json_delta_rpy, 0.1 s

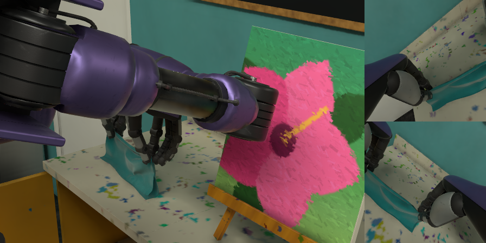R 589 182 124, 0 2 -100, 100 -1 0, 0, tips 26 69 218, 38 91 221, 7 89 219, -22 88 213, -48 92 191. L 633 456 103, -3 0 -100, -100 1 3, 0, tips 26 -68 218, 37 -91 221, 7 -87 219, -22 -88 213, -48 -91 191. Camera -277 -1143 824, 56 75 -36, 80 -60 -2

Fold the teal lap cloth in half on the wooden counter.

{"right": {"position": {"x": -2.9, "y": -0.3, "z": 2.9}, "rotation": {"roll": 0.0, "pitch": -0.2, "yaw": -0.1}}, "left": {"position": {"x": -2.8, "y": 0.2, "z": 2.5}, "rotation": {"roll": 0.1, "pitch": -0.3, "yaw": 0.1}}}
